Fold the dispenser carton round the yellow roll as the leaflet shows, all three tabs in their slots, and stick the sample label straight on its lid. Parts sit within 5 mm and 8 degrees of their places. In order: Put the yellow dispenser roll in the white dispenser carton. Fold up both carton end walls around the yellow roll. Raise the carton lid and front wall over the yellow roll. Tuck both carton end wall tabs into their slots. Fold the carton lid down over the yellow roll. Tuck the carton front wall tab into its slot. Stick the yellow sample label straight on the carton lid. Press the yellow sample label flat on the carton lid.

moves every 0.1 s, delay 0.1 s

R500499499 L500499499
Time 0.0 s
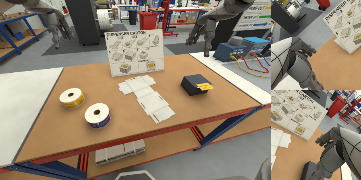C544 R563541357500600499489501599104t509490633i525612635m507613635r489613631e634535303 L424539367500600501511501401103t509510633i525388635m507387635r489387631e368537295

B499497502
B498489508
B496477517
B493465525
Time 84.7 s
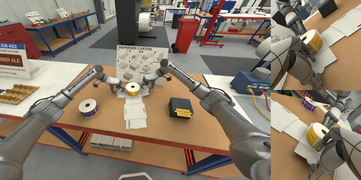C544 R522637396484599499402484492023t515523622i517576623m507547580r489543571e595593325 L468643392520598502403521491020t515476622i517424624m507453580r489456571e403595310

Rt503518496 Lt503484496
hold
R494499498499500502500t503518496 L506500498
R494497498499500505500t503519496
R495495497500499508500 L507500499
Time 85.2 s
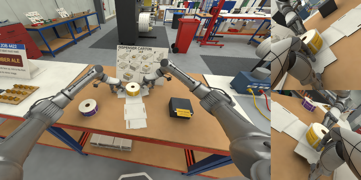C544 R522636396484599499402484492022t515523622i517576623m507547580r489543571e595593325 L468643392520598502403521491020t515475622i517424624m507453580r489456571e403595310

R495494497500499511500t504520496 Lt503483496
R494493498499499512500
R493493498498499513500
R491494497498500511500
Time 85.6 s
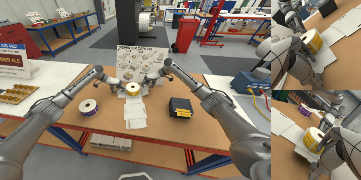C544 R522633397471596499405471492019t516527621i517576623m507547580r489543571e596595324 L468643392520598502403520491020t515476622i517424624m507453580r489456571e403595311

R490496496499500508500t502513498
R489497496t501508500 Lt503482496
R489498497t500501502
R490499497t499495504 L506499498
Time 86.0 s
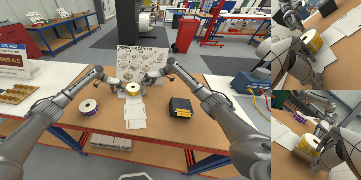C544 R520629396461592498408461492004t519542616i517576623m507547580r489543571e596597323 L468643392521598502403521491020t516475622i517424624m507453580r489456571e403595311

R491499498t498489506
R494496499500500501500t498489505 Lt501495499
R496495498t498490504 Lt500500501
R498496497t498491502 Lt499503501
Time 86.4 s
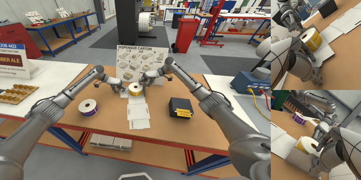C544 R516628396460592497409460492012t517533622i517576623m507547580r489543571e594597323 L470643391521598501403521492006t518461619i517424624m507453580r489456571e403596310

R499498498t499494501 Lt499506501
Rt499496500 Lt498510502
Lt498510502
Rt500500499 Lt499508501
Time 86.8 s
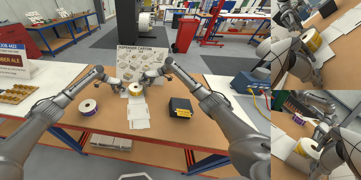C544 R516628395460592497409460492022t515523624i517576623m507547580r489543571e594597323 L470643391522598502403522492011t517467621i517424624m507453580r489456571e403596310

hold
Rt500502499
R499498498t501503499 L500500499
R497498498 L500502499
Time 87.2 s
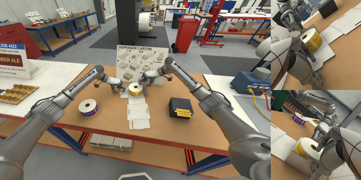C544 R516628395460592497409460492023t515522623i517576623m507547580r489543571e594597323 L470643391522598502403522492019t516474622i517424624m507453580r489456571e403596310

R496498498t501504499 L501503499
R494497498 L502503499t500501501
R494497498t501504499 L503502499
R493498498 L504502499
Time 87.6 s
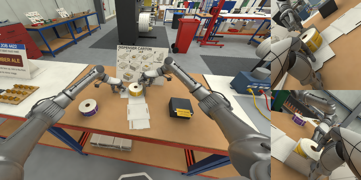C544 R514628395460592497409460492021t515524622i517576623m507547580r489543571e594597324 L470643392521598502403521492019t516475621i517424624m507453580r489456571e404596311

R493499498
R494499498
R495499499 Lt500499502
R496499499
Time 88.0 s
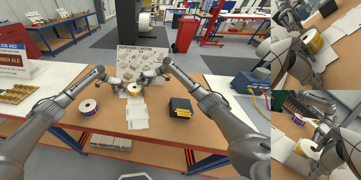C544 R512627395460592497409460492020t516526622i517576623m507547580r489543571e593597324 L471643392521598502403521492020t515475622i517424624m507453580r489456571e405596311

hold
hold
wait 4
R501500499 Lt500499501
hold
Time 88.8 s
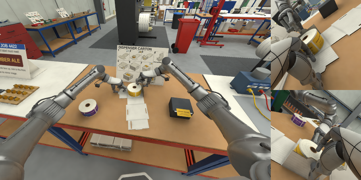C544 R511627395460592497409460492020t516526622i517576623m507547580r489543571e592597324 L471643392521598502403521492020t515475622i517424624m507453580r489456571e405596311

hold
Rt500501500
hold
R498499499
R497499499
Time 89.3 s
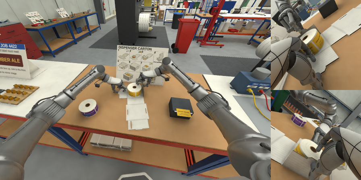C544 R511627395460592497409460492020t516526622i517576623m507547580r489543571e592597324 L471643392521598502403521492020t516475622i517424624m507453580r489456571e405596311

R496499499
R496499499
R496500499
R496500499
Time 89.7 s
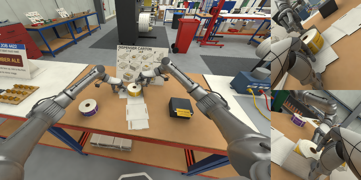C544 R509627395460592497409460492020t516526622i517576623m507547580r489543571e592597324 L471643392521598502403521492020t516475622i517424624m507453580r489456571e405596311

R497500499
R497500500t500500501
hold
hold
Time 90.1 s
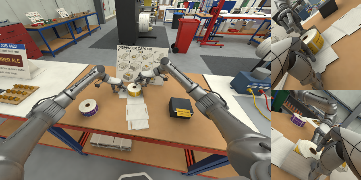C544 R508627395460592497409460492020t515525622i517576623m507547580r489543571e591598325 L471643392521598502403521492020t515475622i517424624m507453580r489456571e404596311

hold
R502500499
R504500499t500502500 Lt500498501
R506500499
R507500499t500502499
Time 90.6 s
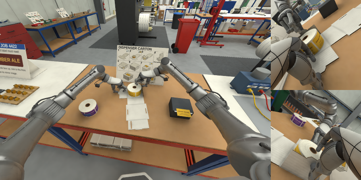C544 R509628395460592497409460492020t515525623i517576623m507547580r489543571e591598324 L471643392521598502403521492019t516475622i517424624m507453580r489456571e405596311

R508501499
R509502499
R508503500
R505504500
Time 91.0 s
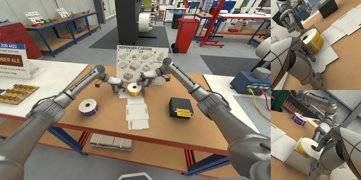C544 R513628395460592497409460492019t516526622i517576623m507547580r489543571e593598324 L471643392521598502403521492019t516474622i517424624m507453580r489456571e405596311

R502502499
R501500499t500499500
hold
Lt500499500
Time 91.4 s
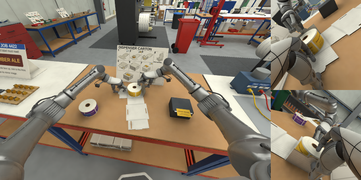C544 R514629395460592497409460492020t516526622i517576623m507547580r489543571e593598323 L471643392521598502403521492019t516474622i517424624m507453580r489456571e405596311

hold
R500500499
R499501499 L502503497
R499503499 L502503496t500499501
R499505499
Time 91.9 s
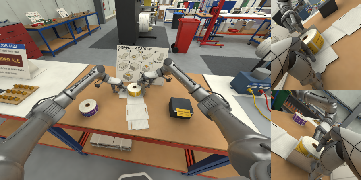C544 R514630395460592497409460492020t516525622i517576623m507547580r489543571e593598323 L471643392521598502403521492020t516475622i517424624m507453580r489456571e404596311

R500505499 L502503495
R500504499e497498503 Lt500498501
R500504499 L501503496500500499500
R500505499 L502504498
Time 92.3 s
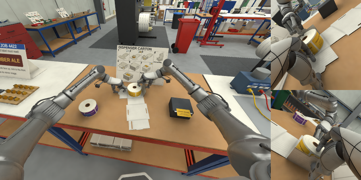C544 R514631395460592497409460492021t516525622i517576623m507547580r489543571e593598323 L471643391521598502403521492020t515475622i517424624m507453580r489456571e404596311

R500505499i500499501 L503504498
Rt500501501 L505504498
L505504498
Ri500498502 L506505498
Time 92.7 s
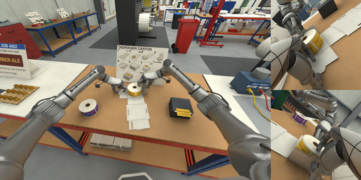C544 R514632396460591497409459492021t515525622i517577622m507547580r489543571e593598324 L472643392521598502403521492021t515476622i517424624m507453580r489456571e404596311

L506505498t501496501
Lt501494501
hold
Rt500501499i500499502 Lt501492501
hold
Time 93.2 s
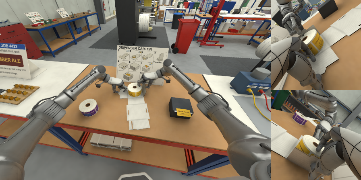C544 R514631396459591497409459492020t515525622i517576623m507547580r489543571e593598324 L472642392521598502403521492022t515478622i517424624m507453580r489456571e405596312

L505505499t501491501
L506505499
Ri500499502 L506504499t502490500
Rt500502499 L506503499
L506502499t502489500
L507499499t502488500
L507497499t502487499
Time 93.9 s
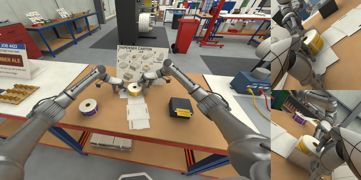C544 R514631396459591497409459492020t516526622i517576623m507547580r489543571e593598324 L473642392521598502403521491023t515478623i517424624m507453580r489456571e405596312

Rt500501500 L507495499t502486498
L507492499t503485497
Ri499500503 L507490498t503484496
L507491498
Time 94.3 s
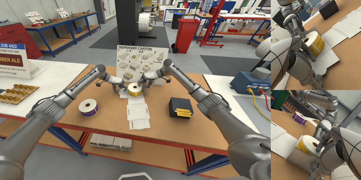C544 R514631396459591497409459492019t516526622i517575623m507547580r489543571e593598323 L473640392521598502403521491024t515479624i517424624m507453580r489456571e405596312

Ri499502503 L506494498
Lt503484496
Ri499503503 Lt503484496
Ri499504503
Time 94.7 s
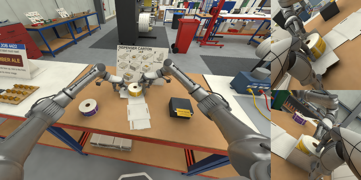C544 R514631396459591497409459492019t516525622i517574623m507547580r489543571e593598323 L474638391521598502403521491023t515478623i517424624m507453580r489456571e404595312

Rt500501501 L506499499500501499500t503484496
Ri499505503 L506497499500501497500t503484495
L507495499500501495500t503483495
Rt500501500i499505503 L507494499500500493500
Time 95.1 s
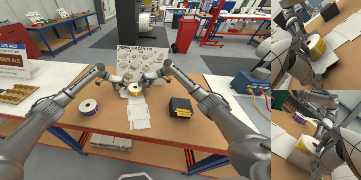C544 R514631396459591497409459492019t516525623i517574623m507547580r489543571e593598323 L474637392523597502403523492022t515477622i517424624m507453580r489456571e404595312

Ri499505503 L508493499501500491500
Ri499505503 L507492499501501489500
Rt500501499 L508493499500501488500t503485498
Ri499505502 L509494498500501491500
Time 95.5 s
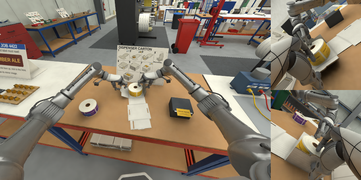C544 R514631396459591497409459492020t516526623i517576624m507547580r489543571e593598324 L475633392535593503407536492017t516472620i517424624m507453580r489456571e404597311

L511495498500501495500t502489499
L512496498t501493500
L512497498t500497501
Ri499502502 L511497498500500499500t499501503
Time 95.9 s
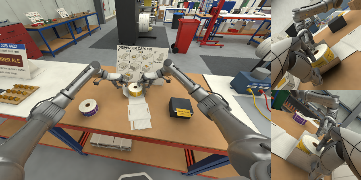C544 R514631396459591497409459492021t516526622i517579624m507547580r489543571e593598324 L478629392541591503409541493008t518463618i517424624m507453580r489456571e404597310

Ri500501502 L509498498t499504504e504498503
Ri500500502 L507499499t499507504
Ri500499502 L507500499t498508505
Ri500499502 Lt498509505
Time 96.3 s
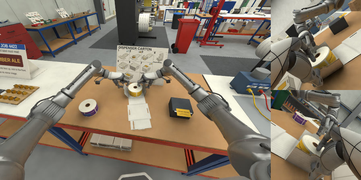C544 R514632396459591497409459492021t516526622i517579624m507547580r489543571e593598324 L480627392541591503409542493011t517466620i517424624m507453580r489456571e405596311

Ri500498502 Lt498509505
Lt498509504
Ri500498501 Lt498508503
Rt500501501i500498501
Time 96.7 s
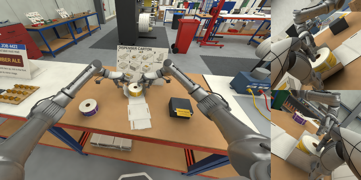C544 R514631396459591497409459492021t516525622i517578624m507547580r489543571e593598324 L481627392541591504409541493020t515475622i517424624m507453580r489456571e405596312

hold
Ri500498501 Lt500499501
Rt500501500 Lt500497501
Ri500498500 Lt501495501
